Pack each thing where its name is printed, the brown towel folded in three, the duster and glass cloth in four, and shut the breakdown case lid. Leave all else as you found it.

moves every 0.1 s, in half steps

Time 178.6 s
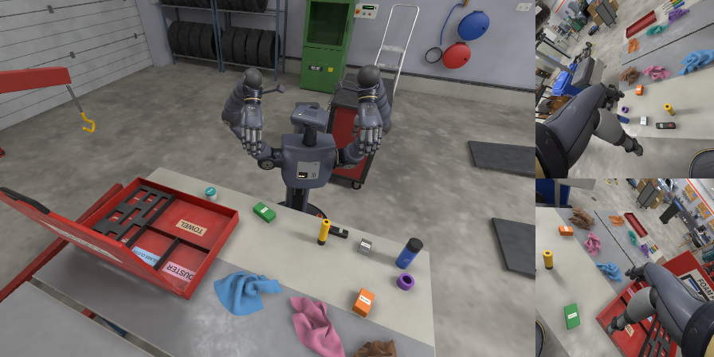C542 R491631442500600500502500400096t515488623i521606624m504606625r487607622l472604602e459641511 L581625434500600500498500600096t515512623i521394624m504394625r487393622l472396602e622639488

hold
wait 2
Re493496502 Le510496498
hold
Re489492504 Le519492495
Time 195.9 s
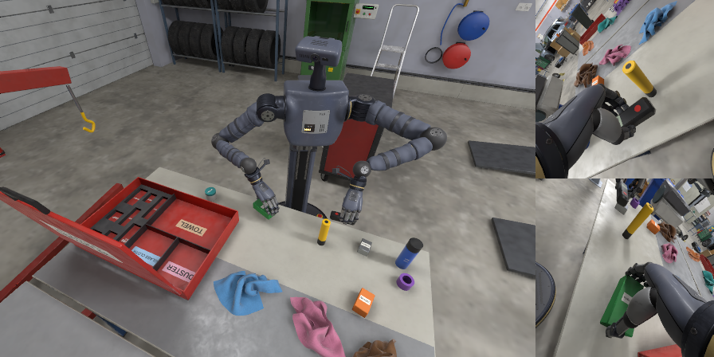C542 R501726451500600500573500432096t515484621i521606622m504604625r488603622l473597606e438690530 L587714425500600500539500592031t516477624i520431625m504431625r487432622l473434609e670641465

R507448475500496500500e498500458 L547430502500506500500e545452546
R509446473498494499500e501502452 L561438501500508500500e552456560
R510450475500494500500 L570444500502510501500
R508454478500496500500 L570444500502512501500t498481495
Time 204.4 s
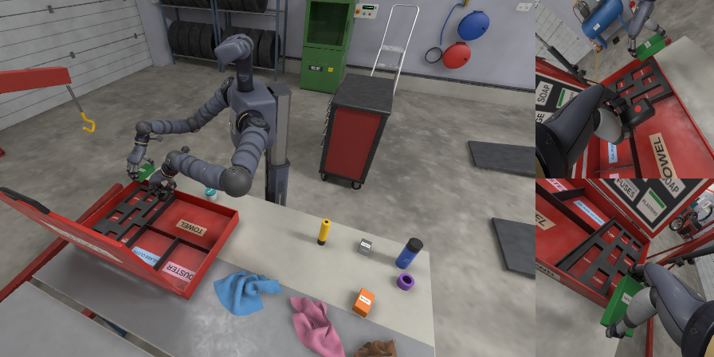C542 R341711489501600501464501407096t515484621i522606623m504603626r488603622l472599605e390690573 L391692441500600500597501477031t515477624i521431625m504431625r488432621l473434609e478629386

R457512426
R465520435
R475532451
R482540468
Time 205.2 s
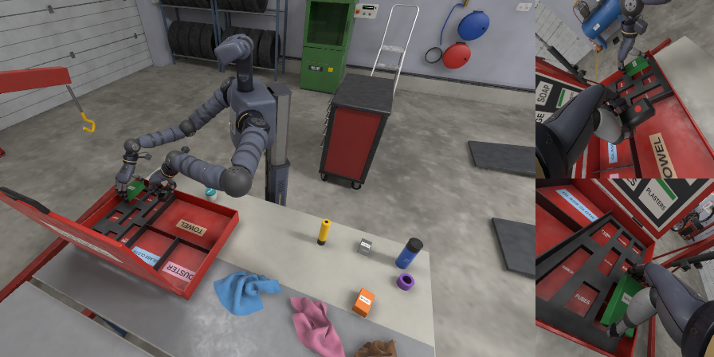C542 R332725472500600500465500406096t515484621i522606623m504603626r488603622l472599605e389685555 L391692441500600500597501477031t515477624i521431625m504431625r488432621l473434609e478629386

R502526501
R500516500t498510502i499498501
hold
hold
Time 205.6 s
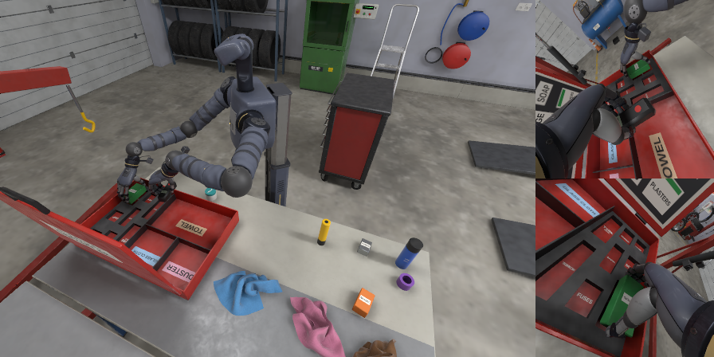C542 R332729472500600500465500406096t516484621i521606623m504603626r488603622l472599605e390686555 L391692441500600501597501477031t515477624i521431625m504431625r488432621l473434609e478629386

R500500503
hold
hold
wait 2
R502500501
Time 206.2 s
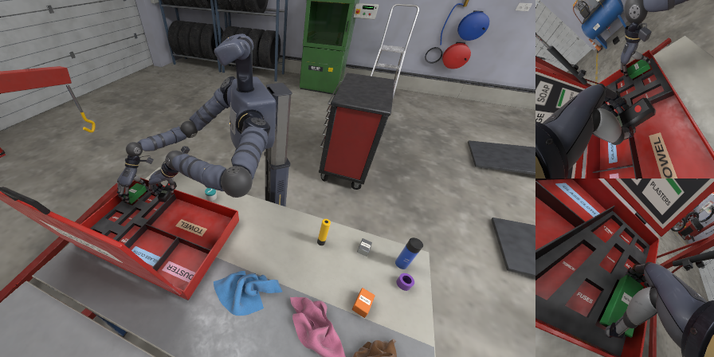C542 R332729472500600500465500406096t516484621i521606623m504603626r488603622l472599605e390686555 L391693441500600501597501477031t515477624i521431625m504431625r488432621l473434609e478629386

R503502503
R502504504
R500506503t496510501i500497500m502484500
R500508500
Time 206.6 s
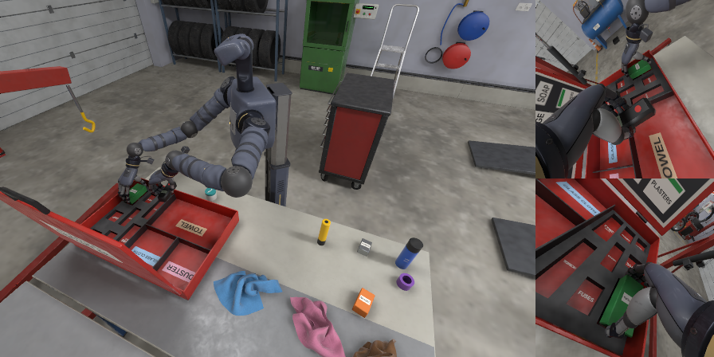C542 R332731473500600500465500406096t516484620i521606623m504603626r488603622l472599605e391687556 L391692441500600501597501477031t515477624i521431625m504431625r488432621l473434609e478629386

R501510498
R500510500
R500508500
R502508501
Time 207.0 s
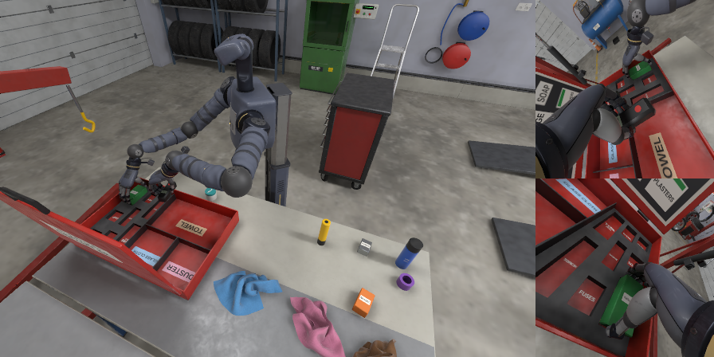C542 R332733473500600500465500406096t516484620i521606622m504603626r488603622l472599605e391687555 L391692441500600501597501477031t515477624i521431625m504431625r488432621l473434609e478629386

R502510501
R500510500
R500510500
R500508500
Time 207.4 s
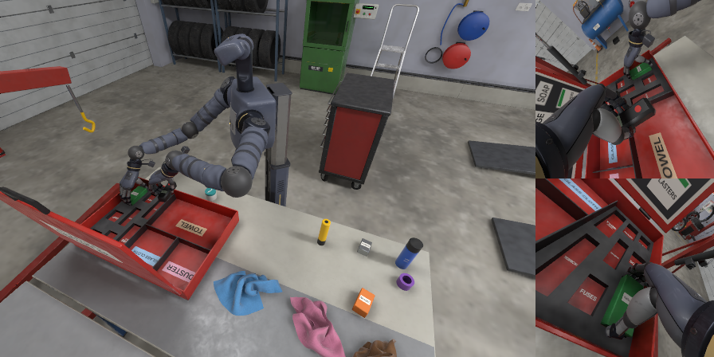C542 R332735473500600500465500406096t516484620i521606622m504603626r488603622l472599605e392688555 L391693441500600501597501477031t515477624i521431625m504431625r488432621l473434609e478629386

R500504500
hold
R502500501
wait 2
Rt498505501i500499501m500492501r500497501
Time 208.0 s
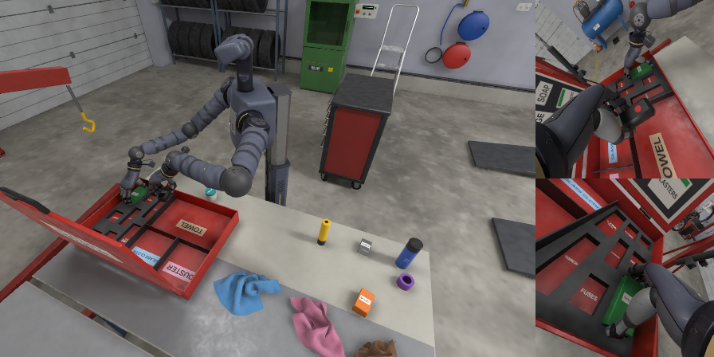C542 R333736473500600500465500406096t516484620i521606622m504603626r488603622l472599605e392688555 L391692441500600501597501477031t515477624i521431625m504431625r488432621l473434609e478629386

Rt500501500i500500501m500500501r500500501l500501500
Rt500498499i500501499m500501500r500501500l500501499
Rt499497499i500503498m500502500r500503499l500502499
Rt500496498i500504496m500503498r500504498l500503498
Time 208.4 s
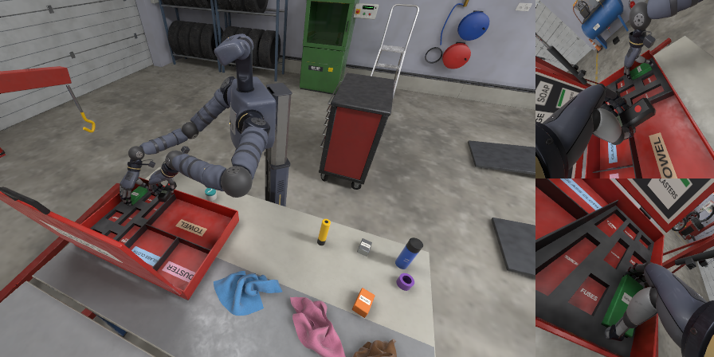C542 R333736473500600500465500406096t516481619i521607622m504605626r488605622l472600605e392688555 L391692441500600501597501477031t515477624i521431625m504431625r488432621l473434609e478629386

Ri500503498l500503499
Rt500499500m500508496r500507496l500505497
Rt499499500i500503500m500509495r500509495l500513491 Lt502481496i500511497r500502499
R500500500i500504500l500510493
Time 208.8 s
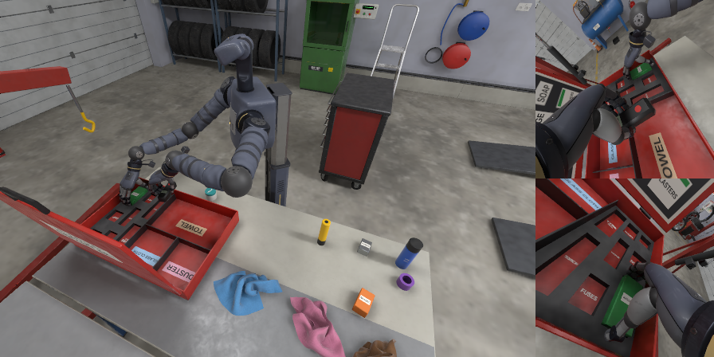C542 R333736473500600500465500406096t516479618i521611620m504613622r488613618l472607600e392688555 L391692441500600501597501477031t516477624i521431625m504431625r488432621l473434609e478629386

Rt499499499i500504499l500507495
hold
hold
hold
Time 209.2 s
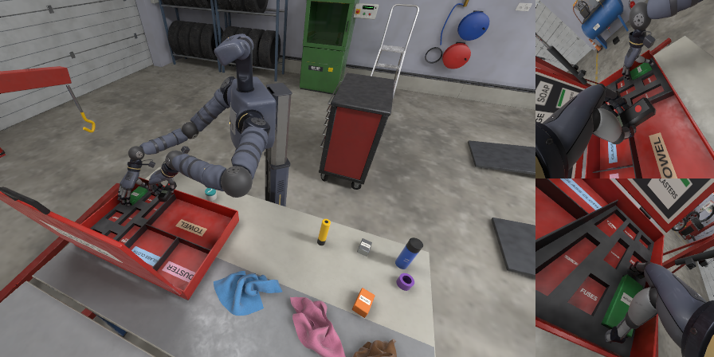C542 R333736473500600500465500406096t515478617i521615619m504616619r488617616l472614595e392688555 L391692441500600501597501477031t516477625i521431625m504432625r488432621l473434609e478629386

R500496500i500501500
R500490500 Lt500481495r500501500
R500480500
R500472500
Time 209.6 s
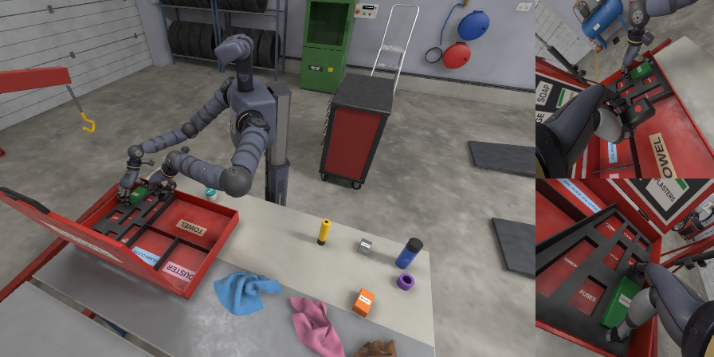C542 R333733473500600500465500406096t515478617i521616619m504616619r488617616l472614595e391688555 L391693441500600501597501477031t516477624i521431625m504432625r488432621l473434609e478629386

R500456503
R502442504t500501501i500498501r500499501l500498501
R514436511500498500500t500504502i500496502m500499501
R529438521501494498500t500503501i500496502m500497502r500496502l500497502
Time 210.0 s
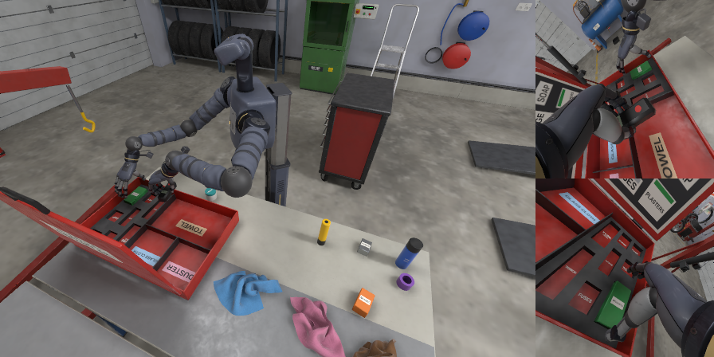C542 R335720474500600500466500406096t515480619i521613620m504616620r488616617l472612596e390686558 L391693441500600501597501477031t516477624i521431625m504432625r488432621l473434609e478629386

R546448535501492498500m500499500r500496502l500497502
R562460545500488500500t500507502i500495501m500498500r500494503l500495504
R573470553500486500500t500502502i500496503m500495503r500495503e509522569
R576476556500486497500t500504503m500493505r500496503l500495504e510518570
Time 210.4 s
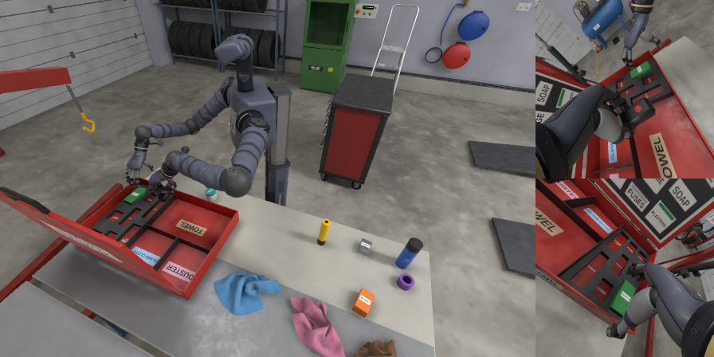C542 R346712483499600500473499404096t515485620i521609622m504613621r488610620l472607600e391690570 L391693441500600501597501477031t516477624i521431625m504432625r488432621l473434609e478629386

R571482552500488497500t500500501i500497502m500496503r500496502
R562484545501488498500t500503502i500495502m500495502r500496501l500497502
R543488530501492498500t500503502m500496501
R525494517501494498500t500504502
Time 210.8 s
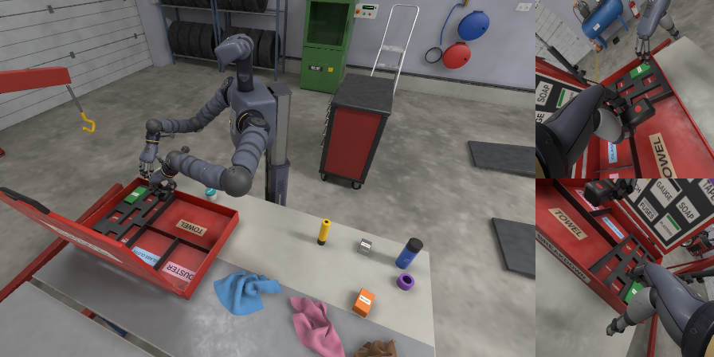C542 R360709492499600500481499402096t515487623i521604625m504605625r488605622l472604603e394693581 L391692441500600501597501477031t516477624i521431625m504432625r488432621l473434609e478629386

R511498509t500506502i500497501
R503500505t500502501i499500500
R502500501i500501500
hold
hold
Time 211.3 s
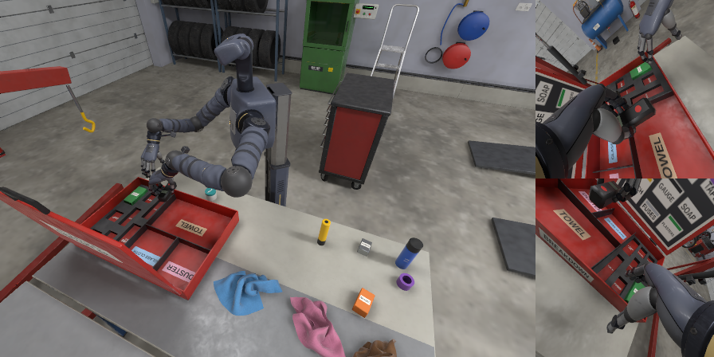C542 R361709493500600500482500402096t515490624i521603625m504605625r488605622l472604603e394694582 L391692441500600501597501477031t516477624i521431625m504432625r488432621l473434609e478629386

Ri500501500
R503500500 L494500501
R508500499 L486504501500502500500
R523502498500498500500t500501500i500499500m500498500r500499500l500499501 L473510501500504500500
R537502496500494500500 L456518500500504500500
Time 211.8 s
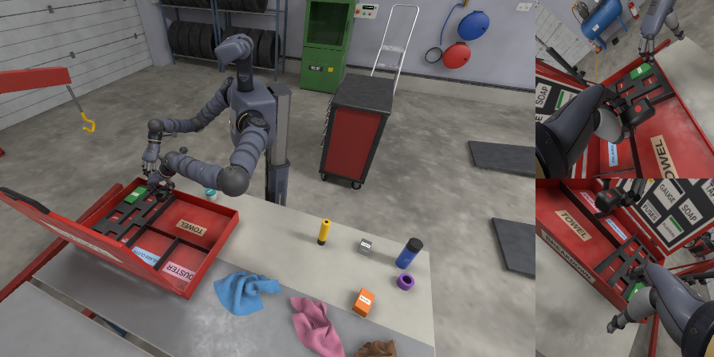C542 R363709493500600500482500402096t515490624i521604625m504604625r488605622l472603603e394694582 L388694441500600500597501475031t516477624i521431625m504432625r488432621l473434609e475629387

R549504493500492500500t500504501i500497501m500499500r500498500l500498501 L440524501500506500500
R564504490500490497500t500501501i500499501m500499500 L425530501500508500500
R574504488500488497500t500502501i500497501r500497500l500499500 L418534500500510500500t499481495
R577504490500488500500t500508502i500494501m500498500 L416534499499510502500e423508528
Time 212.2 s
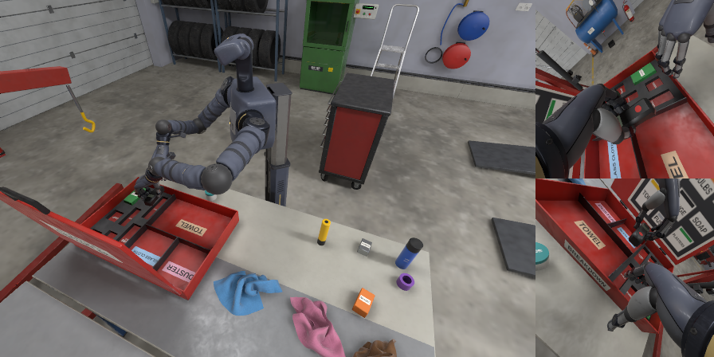C542 R376709491501600500490500401094t515493625i521600626m504603625r488602622l473599605e398697582 L373700441501600501595500470031t516477624i521431625m504432625r488432621l473434609e460630391

R577506490500490500500t500502500i500499499m500496500r500497500l500501500 L416532499499508502500e425506532
R580506490500490500500l499502499 L415532501499508502500
R580506490500488500500t500499499i500505498m500497500r500497500l499501500 L415534501499510502500
R578504489500488500500i500505498m500498500 L418534500500510503500
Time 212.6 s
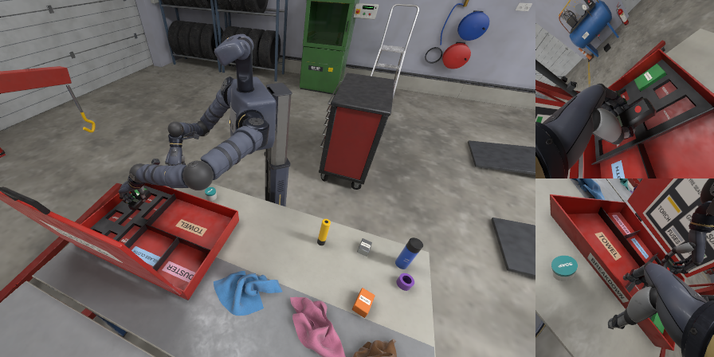C542 R391711489500600500497500400086t515496625i521595627m504599625r488600622l472599605e402701581 L356707441500600500593500464031t515477624i521431625m504431625r488431621l473434609e444634398

R577504488501488498500t500502500m500497500r500498500l500498501 L422534501502508501500
R577504488501488498500t500499500i500507498m499500500 L429536499500506500500
R573506487498490499500t500505501i500505499m500499500r499498500 L440540501499504502500
R568510486498492499500t500501499i500505498m500499500 L458542502
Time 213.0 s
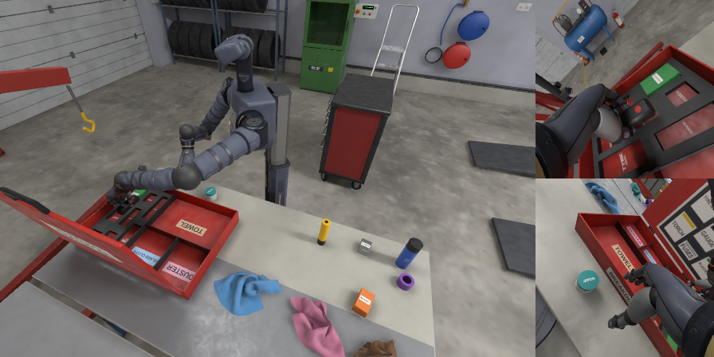C542 R410712486500600500506500400085t515497625i521597627m504597625r488597622l472596606e406704577 L339716442501600500591500458031t515477624i521431625m504431625r488431621l473434609e432644408

R561510485500492500500i500502499r500499500 L472544500
R553510482500494500500t500499499i500498499m500499500 L483544499e484526523
R545512480500496500500i500496500 L493542499
R535512482500496500500 L498534499t501481495
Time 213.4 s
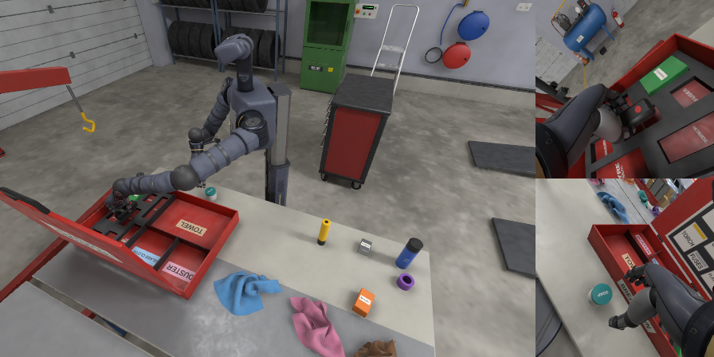C542 R422714482500600500511500401083t515498624i521597626m504596625r488596622l472596606e410707573 L334726442500600500591500458031t515477624i521431625m504431625r488431621l473434609e428650413

R524508489 L502528501
R516504493 L500516500
R510502498 L500508500
hold
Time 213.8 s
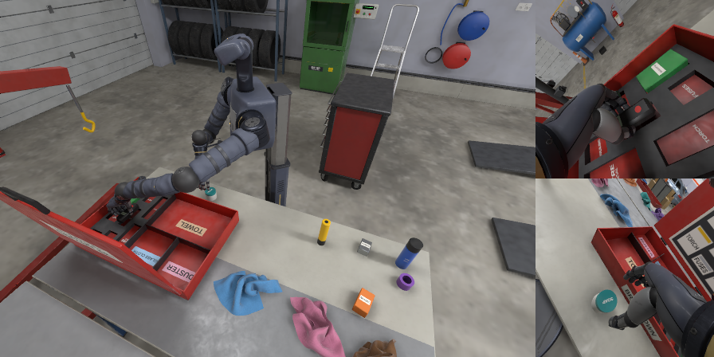C542 R425716480500600500512500401083t515498624i521596626m504596625r488596622l472596606e411708571 L334730442500600500591500458031t515477624i521431625m504431625r488431621l473434609e428653415

R500500500500498500500
R500500500
hold
L500500500
L501500498
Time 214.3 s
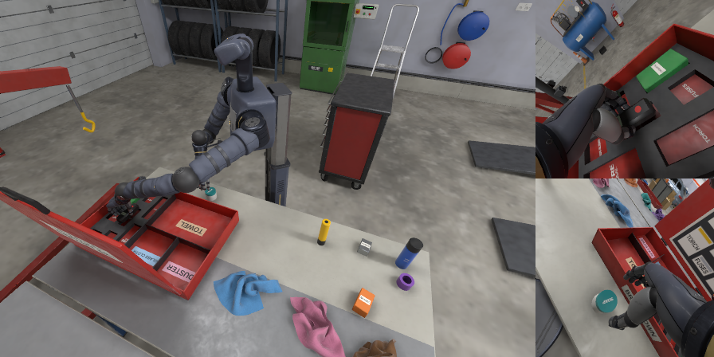C542 R426716480500600500513500401083t515498624i521596626m504596625r488596622l472596606e411708571 L334730442500600500591500458031t515477624i521431625m504431625r488431621l473434609e428653415

L501502498500498500500
L501506496
L500508500t502480495i499511497
L499508502
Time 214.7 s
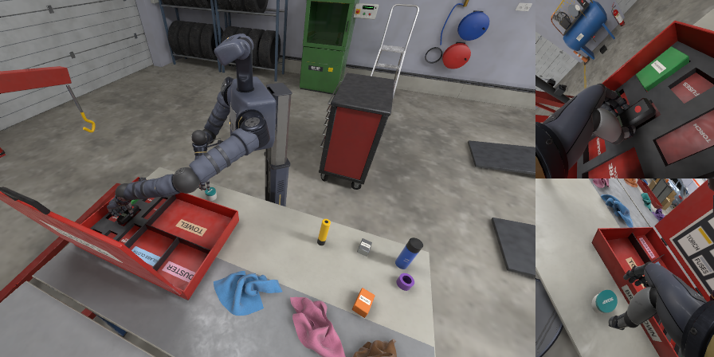C542 R426716480500600500513500401083t515498624i521596626m504596625r488596622l472596606e411708571 L334732441500600500591500459031t515477624i521431625m504431625r488431621l473434609e428654415

L500508500
L500510500
L502510501
L502510501
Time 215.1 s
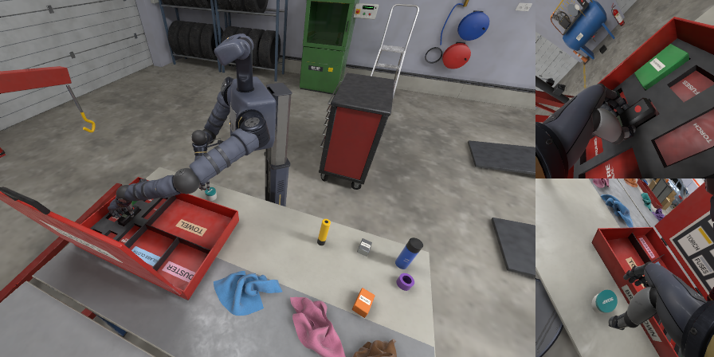C542 R426716480500600500513500401083t515498624i521596626m504596625r488596622l472596606e411708571 L334734441500600500591500459031t516477624i521431625m504431625r488432621l473434609e428656415

L500510500
L500508500
L500504500
hold
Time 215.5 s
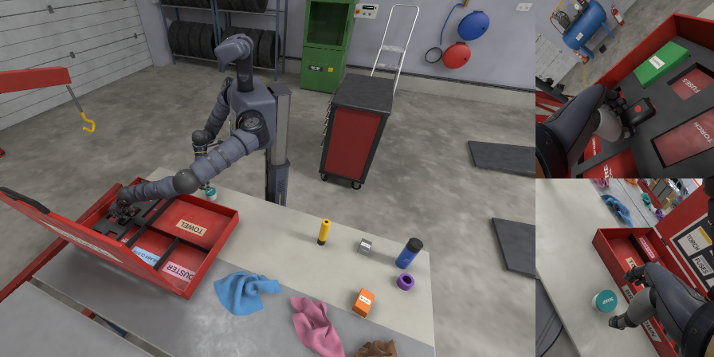C542 R426716480500600500513500401083t515498624i521596626m504596625r488596622l472596606e411708571 L334736441500600500591500459031t516477624i521431625m504431625r488432621l473434609e427657416

L502500501
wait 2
Lt500490498i500506499m500503499r500501500
Lt500499500i500501500m500501500r500501500
Lt500501500i500498500m500498500r500498500l500498500
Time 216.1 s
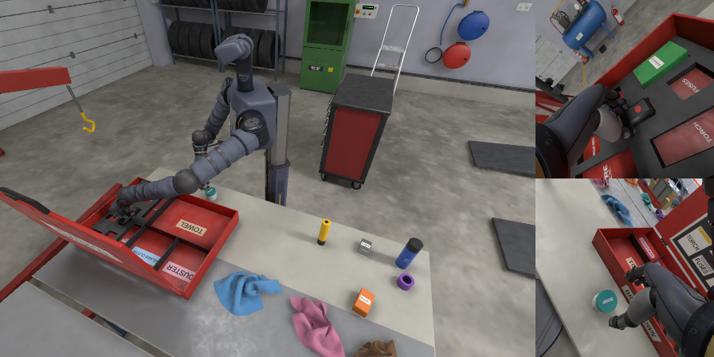C542 R426716480500600500513500401083t515498624i521596626m504596625r488596622l472596606e411708571 L334736441500600500591500459032t515478625i521431625m504431625r488432621l473434609e427657416

Lt500502500i500497500m500497500r500497500l500497500
Lt500503500i500496500m500496500r500495500l500495500
Lt500506500i500494500m500494500r500493500l500489500
Lt500504500r500494500l500490500
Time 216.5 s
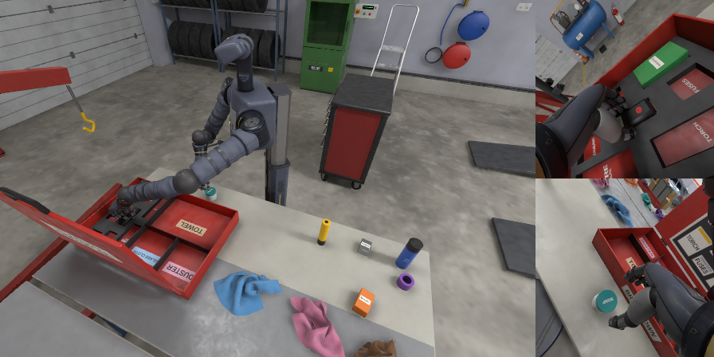C542 R426716480500600500513500401083t515498624i521596626m504596625r488596622l472596606e411708571 L334736441500600500591500459043t515483625i521425626m504425625r488425621l473425609e427657416

Lm500496500l500492500
hold
hold
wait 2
L500496500
